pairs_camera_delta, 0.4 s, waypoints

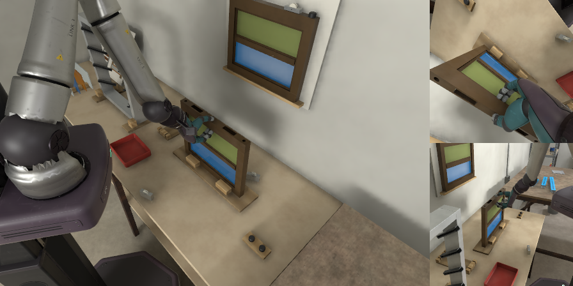R -18 -58 919, 69 -32 65, -17 80 57, 34, tips 15 23 124, 24 70 125, 6 72 126, -10 43 56, -22 42 51. Camera 845, 0 -73 -68

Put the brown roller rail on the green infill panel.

position x=+0 y=+1 z=+0 rotation rx=+0.2 ry=-0.1 rz=+0.3 grip=+8 thumb thumb_x=+0 thumb_y=-4 thumb_z=+0 index index_x=+0 index_y=+5 index_z=+0 middle middle_x=+0 middle_y=+5 middle_z=+0 ring ring_x=+1 ring_y=-1 ring_z=+1 little little_x=+0 little_y=+0 little_z=+1
